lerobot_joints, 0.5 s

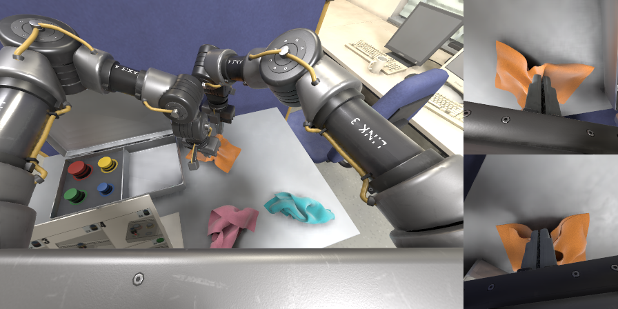R joints 96 -19 -127 47 -64 32 1, 592 47 73, -3 1 -100, -33 -94 0, 2. L joints 97 14 -112 115 -67 -16 170, 478 86 73, 23 -8 -97, 33 94 0, 2. Torso joints 718. Base. Head 0 56. Camera 121 0 602, 56 0 -83, 0 -100 0
{"right_j1.pos": 96.2, "right_j2.pos": -19.1, "right_j3.pos": -127.0, "right_j4.pos": 46.9, "right_j5.pos": -63.6, "right_j6.pos": 31.9, "right_j7.pos": 0.7, "right_grip.pos": 2, "left_j1.pos": 96.8, "left_j2.pos": 13.9, "left_j3.pos": -111.7, "left_j4.pos": 115.3, "left_j5.pos": -66.9, "left_j6.pos": -16.3, "left_j7.pos": 169.9, "left_grip.pos": 2, "t1.pos": 718.3, "forward.pos": 0.0, "left.pos": 0.0, "turn_left.pos": 0.0, "pan.pos": -0.1, "tilt.pos": 56.2}

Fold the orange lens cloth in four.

{"right_j1.pos": 101.0, "right_j2.pos": -14.7, "right_j3.pos": -121.3, "right_j4.pos": 52.6, "right_j5.pos": -68.0, "right_j6.pos": 31.6, "right_j7.pos": 5.5, "right_grip.pos": 1, "left_j1.pos": 101.9, "left_j2.pos": 15.2, "left_j3.pos": -108.2, "left_j4.pos": 117.0, "left_j5.pos": -68.3, "left_j6.pos": -9.5, "left_j7.pos": 165.0, "left_grip.pos": 0, "t1.pos": 717.5, "forward.pos": 0.0, "left.pos": 0.0, "turn_left.pos": 0.0, "pan.pos": -0.1, "tilt.pos": 56.2}
